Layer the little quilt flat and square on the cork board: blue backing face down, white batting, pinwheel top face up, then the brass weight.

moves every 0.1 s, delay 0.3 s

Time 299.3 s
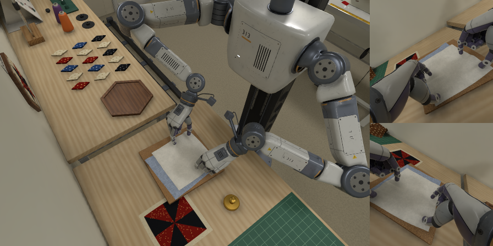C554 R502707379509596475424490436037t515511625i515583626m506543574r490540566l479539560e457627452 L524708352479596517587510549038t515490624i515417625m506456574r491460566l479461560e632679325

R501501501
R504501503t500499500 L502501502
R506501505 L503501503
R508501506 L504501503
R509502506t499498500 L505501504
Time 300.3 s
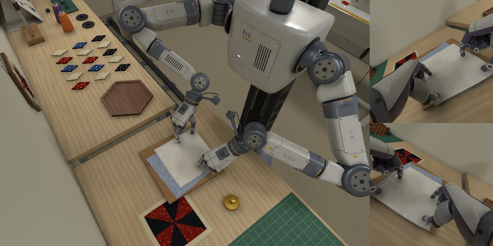C554 R507709382509596475424490436036t516512624i515583626m506543574r490540566l479539560e457630450 L526708353479596517587510549036t515488625i515417625m506456574r491460566l479461560e634679326

R502500501t498496500 L501500500
R501496500 L502497501t499504499
R502492500t498497500 L504493503t499504499
R503488502500500501500 L508489506499500502500
R503490502t501501500 L508490507t500499500
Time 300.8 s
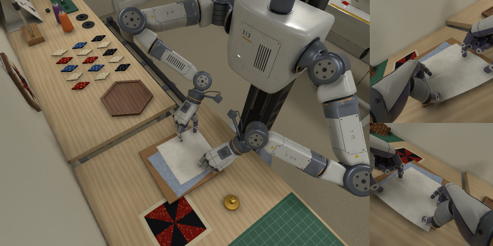C554 R508708384509596475424491436039t515509624i515583626m506543574r490540566l479539560e457630450 L528708354480596517587510549037t515489625i515417625m506456574r491460566l479461560e635678326

R503494501t501502500 L506494504499500501500
L501498501
R500500500
hold
R501500501 L501501501
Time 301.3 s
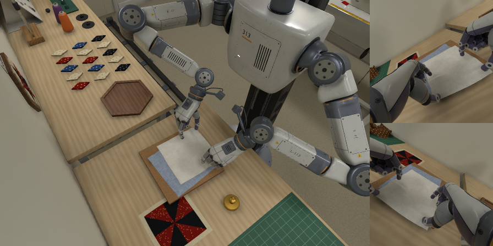C554 R510705384508596475424490436038t515510624i515583626m506543574r490540566l479539560e458628449 L530705356478596516586512549038t515490624i515417625m506456574r491460566l479461560e637677326

R507501505498500502500 L506501503499500503500
R514503508496500505500e507504479 L510503505497500505500e510499504
R518507510494500506500e522479449 L512506505496500506500
R514509508494500507500e538455428 L510508505497500506500
R507510504e540458437 L507511503498500505500
